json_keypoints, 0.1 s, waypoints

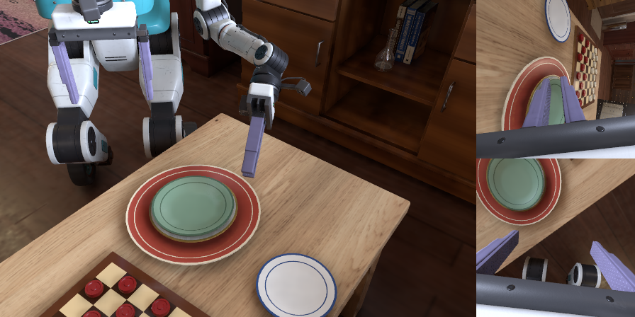R 435 71 678, 0 0 -100, 0 -100 0, 128. L 508 326 526, 80 -28 -53, 50 -17 85, 18. Camera 1153 229 1115, -75 9 -65, 11 99 1
{"right": {"points": [434.5, 71.2, 798.2, 434.6, 145.2, 678.2, 434.5, -2.8, 678.2]}, "left": {"points": [411.9, 360.2, 589.6, 517.6, 322.9, 542.7, 498.5, 329.2, 510.3]}}

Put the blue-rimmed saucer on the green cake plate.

{"left": {"points": [444.7, 368.3, 586.9, 550.9, 332.4, 539.8, 531.7, 338.6, 507.4]}}
